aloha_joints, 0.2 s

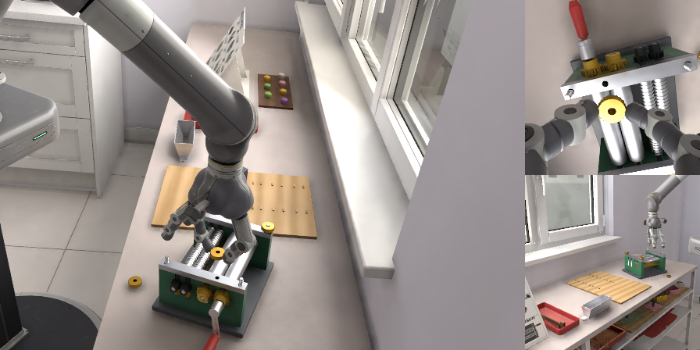R joints 17 39 33 101 -42 56 -158, 606 86 188, -1 0 -100, -99 13 1, 25, tips 0 -26 176, 30 101 174, 0 23 178, -30 101 173. Torso joints 779. Base. Camera 961 -597 858, -32 78 -54, 89 44 10
[0.289, 0.688, 0.581, 1.766, -0.740, 0.982, -2.756, 0.17, 0.000, -0.026, 0.176, 0.030, 0.101, 0.174, 0.000, 0.023, 0.178, -0.030, 0.101, 0.173, 0.779, 0.000, 0.000, 0.000]

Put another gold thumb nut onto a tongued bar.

[0.257, 0.758, 0.554, 1.642, -0.762, 1.031, -2.769, 0.07, 0.000, -0.021, 0.174, 0.030, 0.101, 0.173, 0.000, 0.016, 0.176, -0.030, 0.100, 0.174, 0.779, 0.000, 0.000, 0.000]
